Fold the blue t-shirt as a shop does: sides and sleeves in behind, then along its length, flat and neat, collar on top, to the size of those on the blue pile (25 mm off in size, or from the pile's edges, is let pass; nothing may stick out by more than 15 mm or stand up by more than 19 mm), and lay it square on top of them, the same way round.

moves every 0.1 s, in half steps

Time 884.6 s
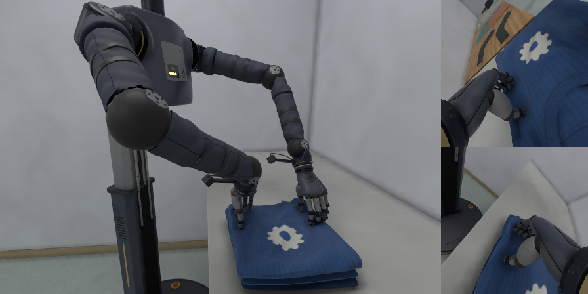C513 R512594413505600501494499600065t515508624i521588625m504588625r488587622l473587610e468508338 L567594417505600500491501600064t515492625i521413625m504414625r488414622l473414610e551484488

Ri500504500r500502500 Lt500507499
Rt499494500i500502500l499503499
Rt499497499i500503499m499503500r500499500l499502499 Lt501504500m499498500l500499500
R500502500t500509500i500496500m500498500r500497500l499500499 L500502500t501497500i500501500m499500500r500504500l500504500
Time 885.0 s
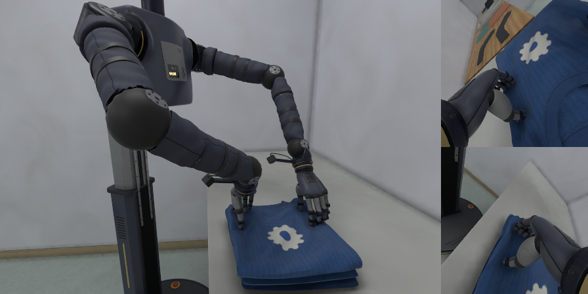C513 R512594413505600501494499600071t515504624i521591625m504590625r488588622l473587610e468508338 L567594417505600500491501600069t515495624i521412625m504411625r488413622l472411609e551484488

Rt501520499i500490501m500494500 Lt501488500i500505500m500503500
R501502502t502526498i499486501m500492500r500497500l499501499 Lt501481499i500509500m500505500
Rt501519498i500490500m500492500r500496500l499499499 Lt501483499i500509500m500506500r500503500l500502500
R499502503t500508499i500493499m500492500r500492500l499495498 L501502502t500492500i500507500m500506500r500505500l500504500
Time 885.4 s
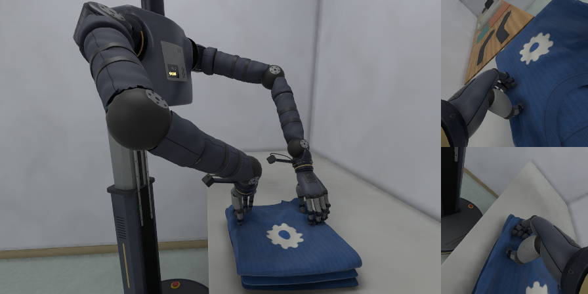C513 R512594413505600501494499600040t516526623i521579626m504583625r488584622l473582611e468508339 L567594416505600500491501600048t516479623i521418625m504416625r488417622l473416609e551484489

R499502503i500494499m500492500r500489500l499493498 Li500505500m500506500r500507500l500507500
Rt499499501i500496500r500490500l500493498 L499502503t500501500i500504500r500507500l500506500
R501500502t500499501i500498500m500496500r500493500l500496499 Lm500504500r500505500l500505500
Rt500499500m500497500r500495500l500497500 Lt499501500r500504500l500503500
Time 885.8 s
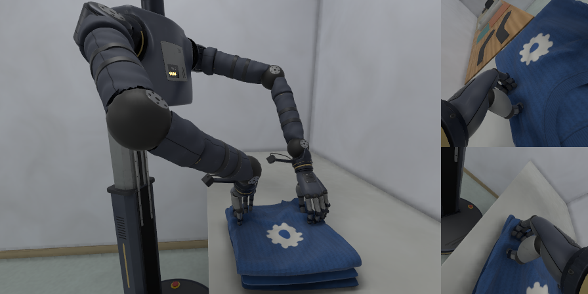C513 R512594414505600501494499600034t516526624i521574625m504576625r488572622l473574609e468508339 L567594417505600500491501600042t516478624i521422625m504421625r488425622l473423609e551485489

Ri500499500m500497500l500497500 Lt499502501l500502500
R500502500t499499500r500498500 Ll500502500
Lr500501500
Rt499499501r500499500l500499500 Li500503500m500501500r500501500
Ll500501500
Rr500499500l500499500 Lm500502500r500501500
Rm500498500r500498500l500499500 Ll500501500
Ri500499500l500499500 L501500502r500501500
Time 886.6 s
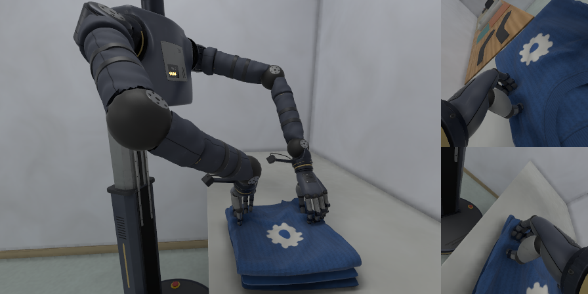C513 R512594414505600501494499600034t515525624i521573625m504573625r488568622l472570609e468508339 L566594417505600500491501600040t515479624i520423626m504424625r488429622l472427609e551485489

R502500499l500499500 Ll500501500
Rm500498500 Lr500501500
Rr500499500l500499500
R500500500 L500500500
R500498500t499500500i500499500
L500498500
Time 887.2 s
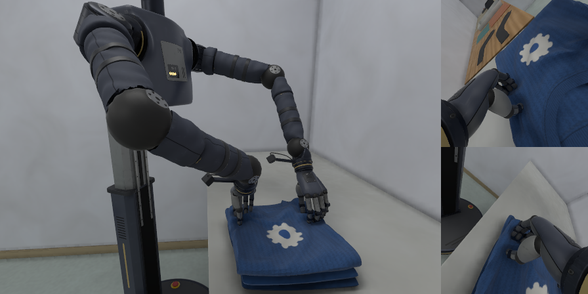C513 R512594414505600501494499600033t515525624i521572625m504572625r488567622l472569609e468508339 L567594417505600500491501600040t515479624i521423626m504424625r488430622l472428609e551484489

R500494500r500499500l500499500 L500494500
R500488500t500501500m500499500 L501488502
R500482500 L500482500i500502500r500501500
R500478500m500499500e505484492 L500478500
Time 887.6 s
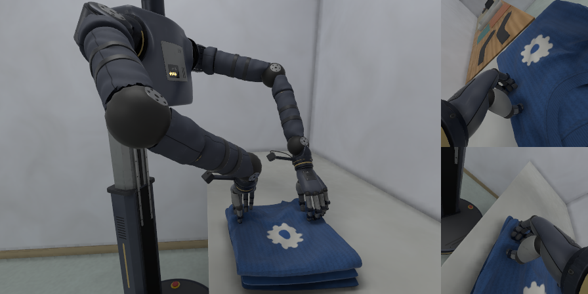C513 R512592414505600501494499600031t515525624i521572625m504571625r488566622l472568609e468507338 L567592417505600500491501600040t515480624i520425626m504424625r488430622l472428609e552482489

R500476500i500499500r500499500 L502476499t500504500i501498500m500498501r500492500l500492500
R500478500t500491500i500506500m500507500r500511500l500512500 L500476500t500513500i501488500m500489501r500487500l500484500
R501482502t500483500i500514500m500515500r500515500l499520500 L499480498r500487500l501487500
R500484500t500483500i500515500m500515500r500520500l500518500 L500486500r500490500
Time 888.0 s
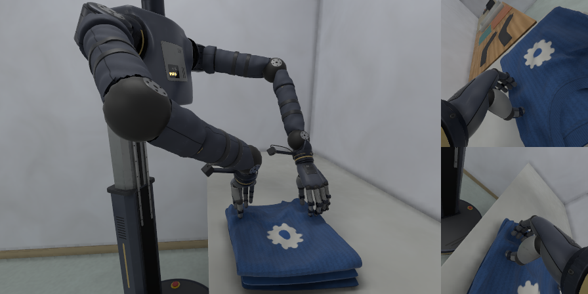C513 R512587414505600501494499600039t515521625i521575626m504575626r488572622l472575610e469504336 L567587417505600500491501600055t515488625i521418626m504418626r488420622l472415609e553477490

L500490500l500499500
R500498500m500504500l501503499 Ll500498500
hold
hold
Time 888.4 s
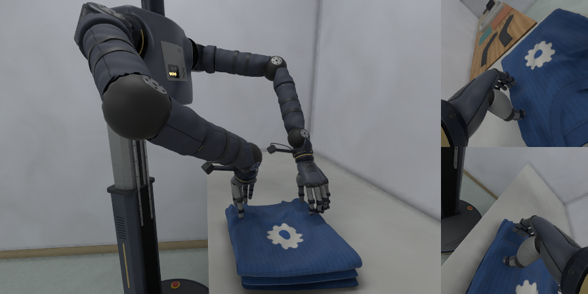C513 R512586414505600501494499600066t515507625i521587625m504587626r488588622l472589609e469503336 L567586417505600500491501600064t515493624i522414626m504414626r488413622l473411609e553476490

R498500505t500505500i500496500m500496500r500496500l500495500 L504498509496500501500
R497500510t500512500i500488500m500488500r500489500l500487500 L510492520492500501500
R499500513t500512500m500488500r500489500l500487500 L513490529491502499500
R499500515t500511500i500488500m500488500r500488500l500488500 L515488533489502500500
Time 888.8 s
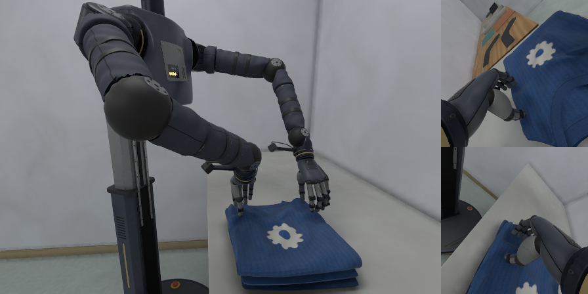C513 R512586415505600501494499600046t515516625i521577626m504577626r488579622l472577609e469503336 L568584420505600495491505600064t515493624i522414626m504414626r488413622l473411609e554477497

R500500517t500510500i500488500m500487500r500487500l500487500 L516488535487502501500
R498500516t500510500i500487500m500487500r500487500l500489500 L516490537485502501500
R498500516t500510500i500494500m500494500r500494499l500495500 L518490540484502502500
R498500516t500504500i500495500m500496500r500495499l500498500 L521490543484502502500
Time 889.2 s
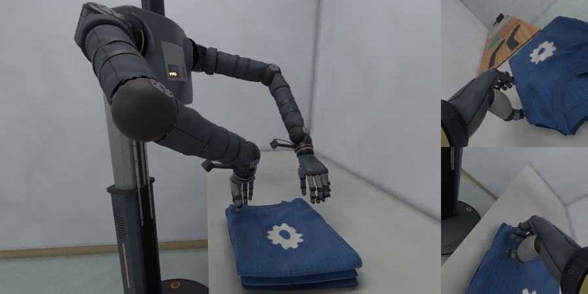C513 R512586418505600501494499600022t515527625i521564626m504563626r488565622l472565609e471504338 L571582427504599486493514599064t515493624i522414626m504414626r488413622l473411609e553481511

R500500517t500504500l500499500 L522492545483504500500
R500500517t500506498i500494499m500496499 L522496547483504500500
R499500515t500503500i500499500m500499500 L526500550484502502500
R499500513 L528500549485502501500
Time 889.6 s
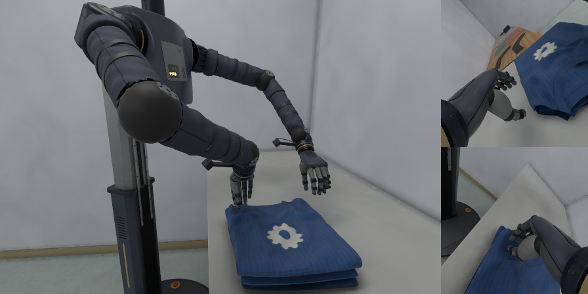C513 R512586422505600501494499600011t515534624i521559625m504560625r488561621l472564609e472505339 L577581437503596473495527596064t515493624i522414626m504414626r488413622l473411609e549486523

R498500511m500501500 L525502548485502499500
R498500511 L525502548485500499500
R500500511 L525504548485500501500
R500500511 L527502548487502501500
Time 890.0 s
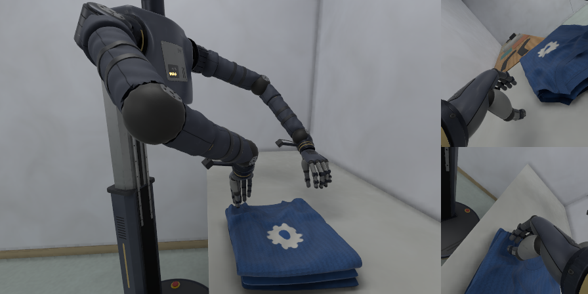C513 R512586425505600501494499600013t515533625i521561626m504561625r488561621l472563609e473506341 L583581448502593462496538592064t515493624i521414626m504414626r488413622l473411609e545491529

R500502506 L526504546487502501500
R500504504 L525504542487502499500
R499506503 L521506539487502501500
R499510503 L521506537489500500500
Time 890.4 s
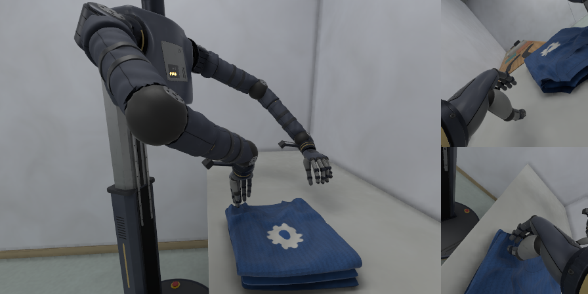C513 R512587426505600501494499600013t515533625i521561626m504561625r488561621l472563609e474507342 L588581457502588453497547588064t515493624i521414626m504414626r488413622l473411609e543496530

R499512503 L519508533489500500500
R499512503 L520508529491502499500
R499510503 L516506526492502501500
R501508502 L515506522494500500500
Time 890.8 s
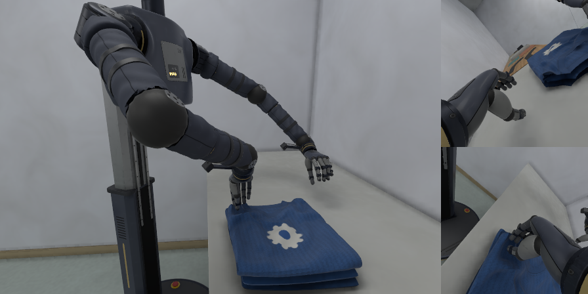C513 R511589427505600501494499600013t515533625i521561626m504561625r488561621l472563609e474508343 L592583463501585447498553585064t515493624i522414626m504414626r488413622l473411609e541501527

R500506500 L509504512
L501502504
hold
L500498500500500500500
hold
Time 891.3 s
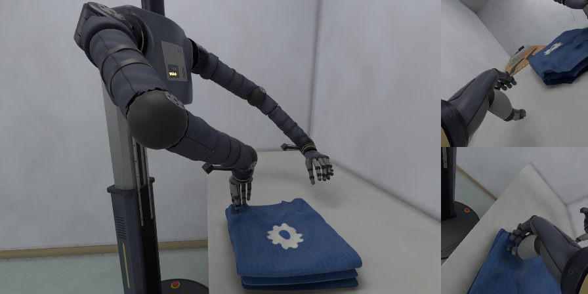C513 R511590427505600501494499600013t515533625i521561626m504561625r488561621l472563609e474509343 L593583465501584446498554584064t515493624i521414626m504414626r488413622l473411609e541503525

L500500500
R500502500
R500506500
R500510500
R500512500
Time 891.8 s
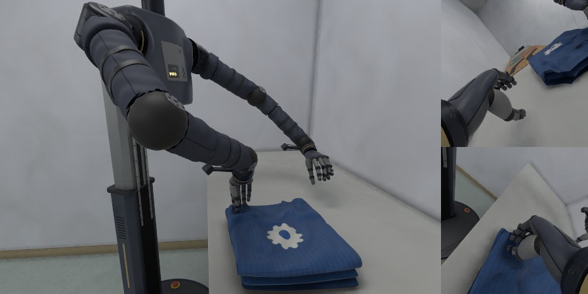C513 R512591427505600501494499600013t515533625i521561626m504561625r488561621l472563609e474509344 L593583465501584446498554584064t515493624i522414626m504414626r488413622l473411609e541503525

R500512500e503500503
R499512498
R499510498
R498508501
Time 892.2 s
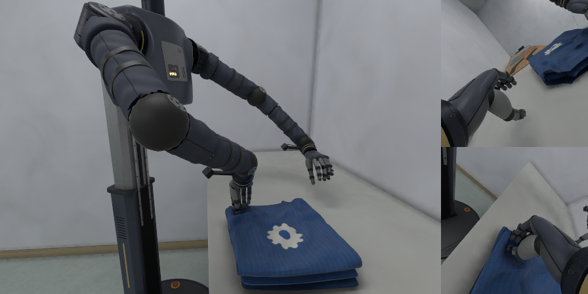C513 R512594427505600501494499600013t515533625i521561626m504561625r488561621l472563609e474510344 L593583465501584446498554584064t515493624i521414626m504414626r488413622l473411609e541503525

hold
R499502503
R500502504t500499500
R498502507t500499499
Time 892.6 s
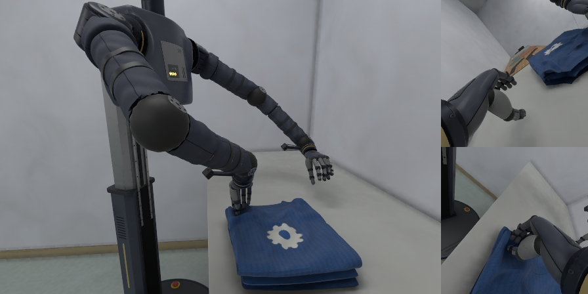C513 R512594427505600501494499600013t515533625i521561626m504561625r488561621l472563609e474510345 L593583465501584446498554584064t515493624i521414626m504414626r488413622l473411609e541503525

R498500507
R498500507
R500500506t500501500
R500500506
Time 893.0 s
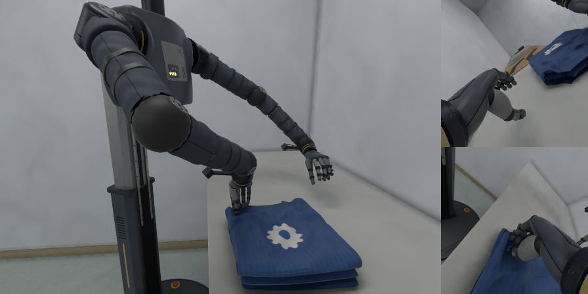C513 R511594429505600501494499600014t515532624i521561626m504561625r488561621l472563609e475510346 L593583465501584446498554584064t515493624i521414626m504414626r488413622l473411609e541503525

R500500504
hold
R499500503t500501500
hold
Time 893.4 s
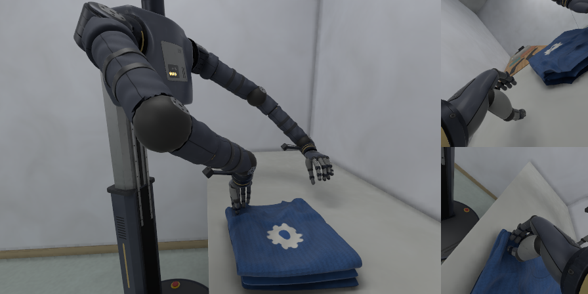C513 R511594429505600501494499600014t515532624i521561626m504561625r488561621l472563609e475511346 L593583465501584446498554584064t515493624i521414626m504414626r488413622l473411609e541503525

hold
Rt501501500
hold
hold
Rt500501500
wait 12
R501502502
R500502504
R500500504t499500500
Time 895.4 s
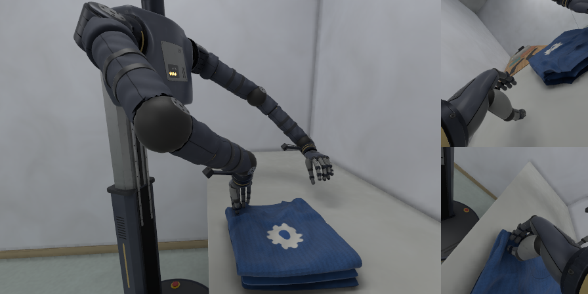C513 R511594430505600501494499600013t515533624i521561626m504561625r488561621l472563609e475511346 L593583465501584446498554584064t515493624i522414626m504414626r488413622l473411609e541503525

R498500505
R500500504
R500500504
R500500504
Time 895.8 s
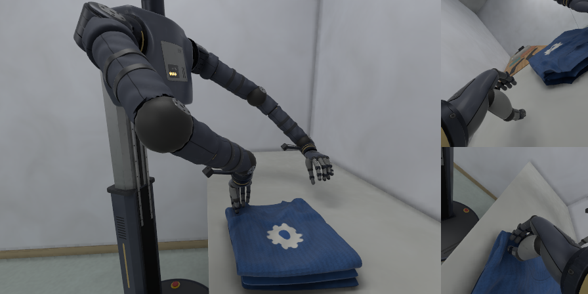C513 R511594430505600501494499600013t515533625i521561626m504561625r488561621l472563609e475511347 L593583465501584446498554584064t515493624i521414626m504414626r488413622l473411609e541503525

hold
hold
hold
R500490500t501500500
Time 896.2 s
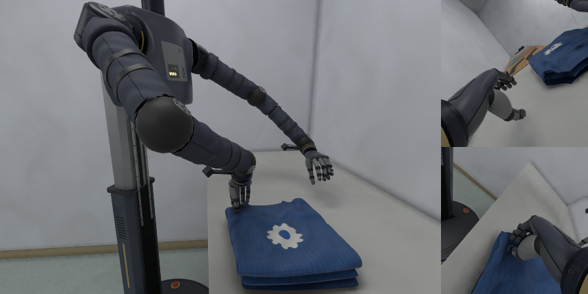C513 R511594431505600501494499600013t514533625i521561626m504561625r488561621l472563609e475511347 L593583465501584446498554584064t515493624i522414626m504414626r488413622l473411609e541503525

R500478500
R502474499
R501474497
R506474489503500501500
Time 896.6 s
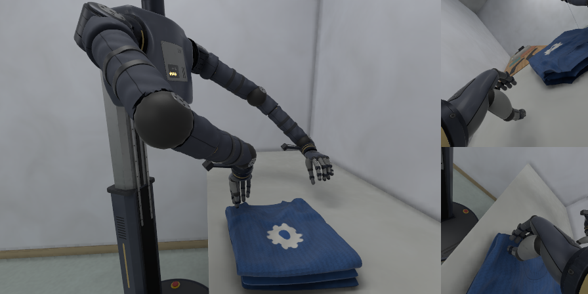C513 R511589431505600501494499600013t515533625i521561626m504561625r488561621l472563609e476509345 L593583465501584446498554584064t515493624i521414626m504414626r488413622l473411609e541503525

R513474478505500502500
R517476468505500502500
R523478459506500504500
R524484456506500504500
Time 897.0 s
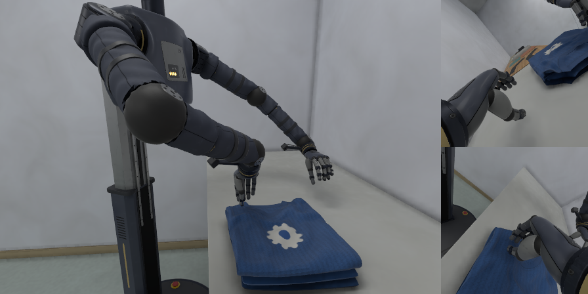C513 R516584423502600506494495600013t515533625i521561626m504561625r488561621l472563609e474506341 L593583465501584446498554584064t515493624i522414626m504414626r488413622l473411609e541503525

R524486456505500502500
R521490460505500502500
R519492460505500502500
R517492461505500502500e494492490
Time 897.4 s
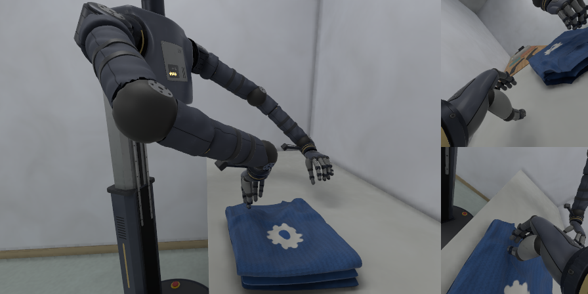C513 R520581415501600510494490599013t515533625i521561626m504561625r488561621l472563609e471505338 L593583465501584446498554584064t515493624i521414626m504414626r488413622l473411609e541503525

R518494463505500502500
R516496464
R513498467503500503500
R513498472
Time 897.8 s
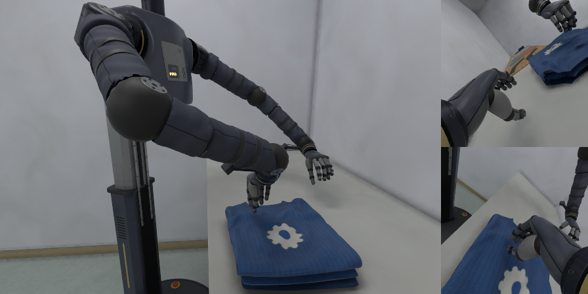C513 R523580407499599513494487599013t515533625i521561626m504561625r488561621l472563609e469504337 L593583465501584446498554584064t515493624i522414626m504414626r488413622l473411609e541503525

R509498479503500501500
R504498488
R502500495
hold
hold
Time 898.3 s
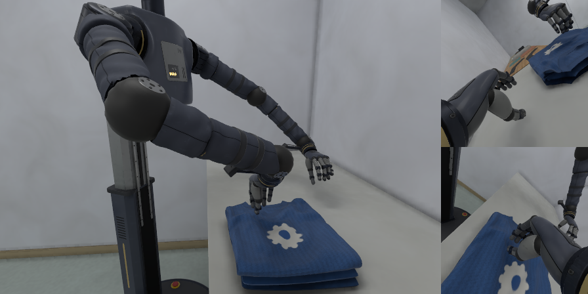C513 R524580405499599514494486599013t515533625i521561626m504561625r488561621l472563609e469504336 L593583465501584446498554584064t515493624i521414626m504414626r488413622l473411609e541503525

R492500501499498498500t500496500i500504500m500504500r500504500l500504500 L498500490503500501500t500504500i499496500m500496500r500496500l500497499
R483500500499498496500t500488500i500512500m500512500r500511500l500511500 L498500477504500500500t500513500i499487500m500487500r500487500l500491496
R478500498497498497500t500480500i500520500m500517500r500514501l499516501 L497498469509498501500t500519499i500481499m500481500r500484500l500489495
R477500496497496497500t500476500i500524500m500521500r500519501l500520500 L496498467509498501500
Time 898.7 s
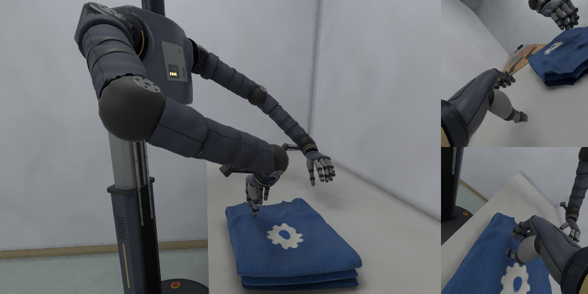C513 R521580405501599512493488599036t515521625i521573626m504572625r488572622l472575610e467503335 L593583461501586449497551586090t515506625i521400625m504401626r488401622l473405607e542501525

R477500496498496494500t500474499i500525499m500524500r500522501l501521497 L498498467509498501500m500493499r500492499l499493497
R473500497498496494500t500478499i500522499m500524500r500526501l501519494 L496498463511500500500l499494497
R471502498496496495500t500483498m500519499r500521499l500515494 L496498461513500501500l499494497
R471502498496496495500i500507499e489488487 L494498457513498501500
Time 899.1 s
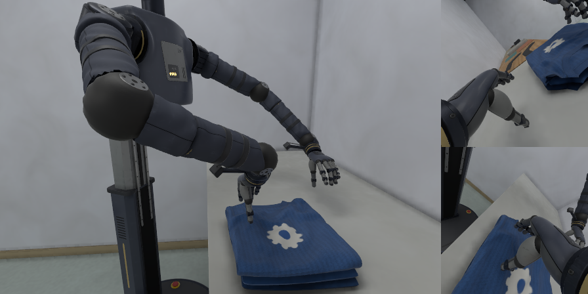C513 R517580404504599510489490599091t515494624i521601625m504599626r488599623l472598606e463502332 L592583454501589455497545589096t515512623i521394624m504394625r488393622l472398603e544498524

R471502498495494493500i500503499m500504500l500505497 L495498453511498502500
R471500496495494493500l500502499 L495498453513498501500
R471500496495496493500r500501500 L497498452513498501500
R469502497495496493500 L493498449515498501500
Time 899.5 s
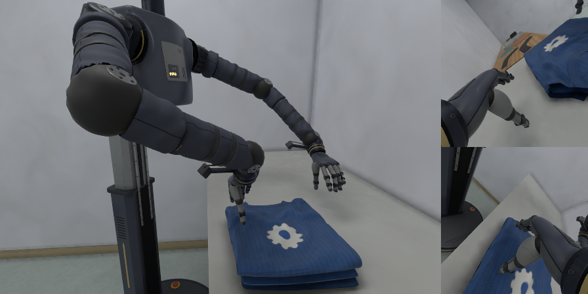C513 R510581403509599507485495599096t515488623i521605625m504606625r488606622l472605602e460500329 L591583443500594465494535594096t515512623i521394624m504394625r488393621l472395602e547494519

R469504497495494491500 L492498447515498501500
R471504496495494491500 L494498446515498501500
R471504496495494493500 L494500446515498501500e515474445
R471504496495494493500 L492500445516498502500
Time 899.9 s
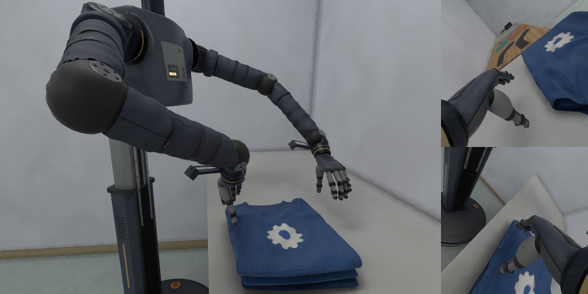C513 R504582403515599503481500598096t515488623i521605625m504606625r488607622l472604602e456499327 L590583432500597476493524597096t515512623i521394624m504394625r488393621l472395602e550490509

R471510496497494493500 L493500443514498503500
R469516497497494493500 L494502440513498501500
R471520496495492493500 L493506438513498501500
R475522497496492491500 L493510436511498502500e492506428
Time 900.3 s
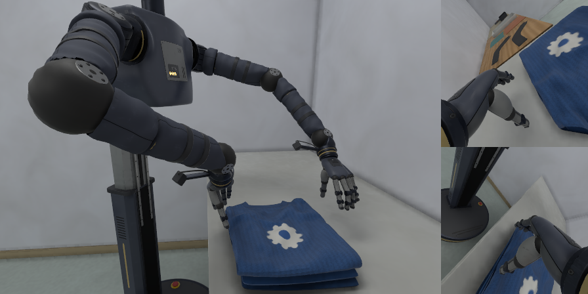C513 R498584402519598501477503597096t515488623i521605625m504606625r488607622l472604602e452499326 L588584422499599485491515599096t515512623i521394624m504394625r488393621l472395602e551486494

R480524497497494493500 L492512441511498502500e486514435
R484524498497496493500 L491514450511498502500e483516440
R494524500498496494500 L493516460511498500500e482518447
R498524501 L493518471509498501500e481520456
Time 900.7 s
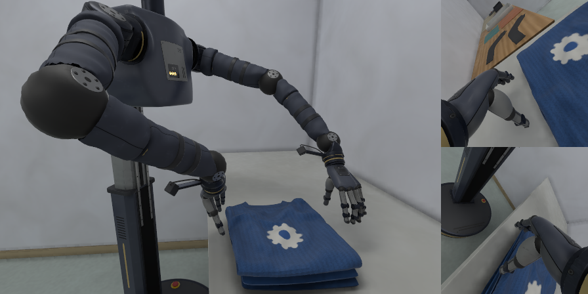C513 R495590401525597500473507596096t515488623i521605625m504606625r488607622l472604602e450501326 L586587409497600495489505599096t515512623i521394624m504394625r488393621l472395602e548490481

R503522501 L493518481507500502500e481518469
R503522501 L493520492506500500500e486520482
R503520501 L493524498e489526494
R504520500 L494526500e485532495
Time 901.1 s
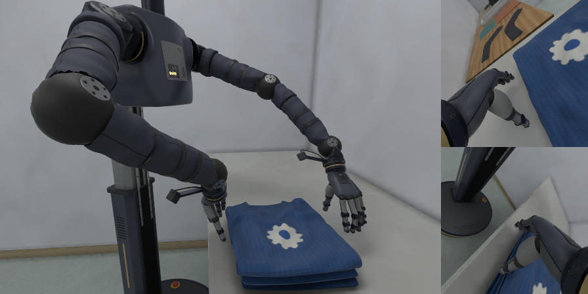C513 R495595401525597500472507596096t515488623i521605625m504606625r488607622l472604602e451503328 L585592407497600499489500599096t515512623i521394624m504394625r488393621l472395602e544495476

R504518500 L494530500e481538490
R504514500 L496526500
R504510500 L497518499500500500500
hold
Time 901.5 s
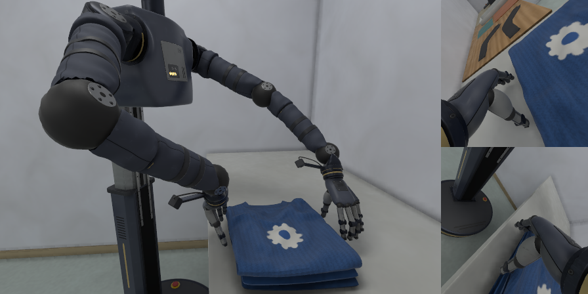C513 R496598401525597500472507596096t515488623i521605625m504606625r488607622l472604602e452505329 L584597407497600499489500599096t515512623i521394624m504394625r488393621l472395602e540501474

R500500500 L498500501
hold
hold
hold
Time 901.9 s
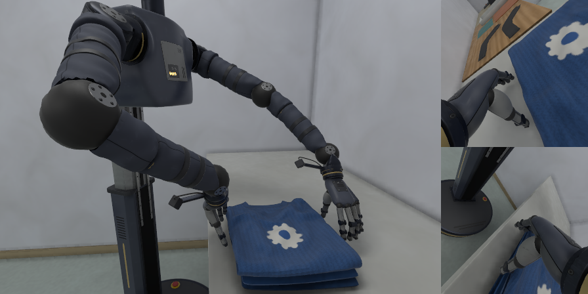C513 R496598401525597500472507596096t515488623i521605625m504606625r488607622l472604602e452505329 L584597407497600499489501599096t515512623i521394624m504394625r488393621l472395602e540501474

hold
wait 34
L498500501
R503500501 L496500500
R506500500 L494500500
